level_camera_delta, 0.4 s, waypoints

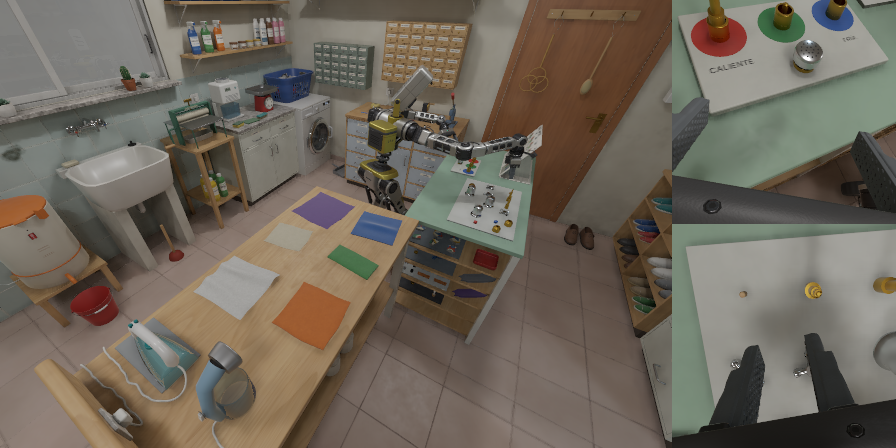R 1023 792 1448, 15 99 -6, -38 1 -92, 33. L 872 845 2015, 34 63 -70, -90 0 -44, 110. Base. Camera 1797, 0 63 78, 100 -1 0

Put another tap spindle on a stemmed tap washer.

R514530453499514499500 B500500500
